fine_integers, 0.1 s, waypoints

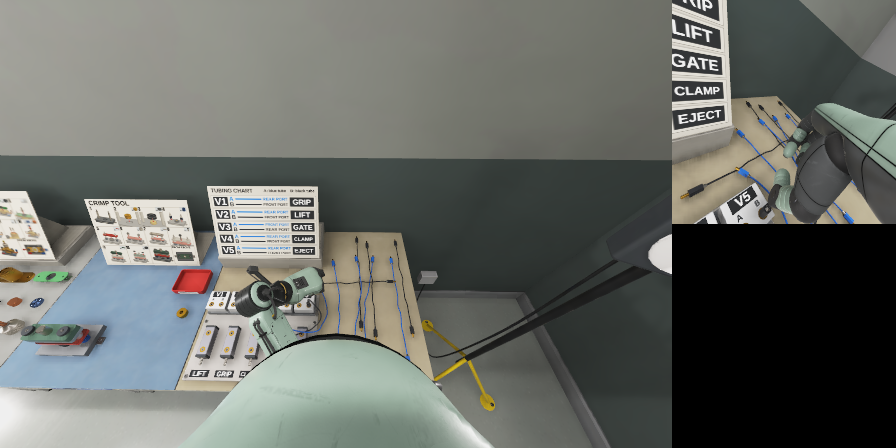R 466 93 169, 23 -3 -97, 50 -85 15, 9, tips 22 36 129, 24 76 130, 8 53 90, -13 49 79. Base. Head 0 49. Camera 108 0 903, 66 0 -75, 0 -100 0
46604,9341,16902,29208,8121,3318,907,2218,3638,12901,2373,7636,13029,817,5273,8978,-1331,4875,7944,0,0,0,14,8513

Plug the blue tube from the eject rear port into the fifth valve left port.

47095,8897,15726,29680,6964,3380,964,2210,3660,12898,2386,7635,13023,816,5279,8994,-1329,4875,7955,-13,-1,0,24,8515
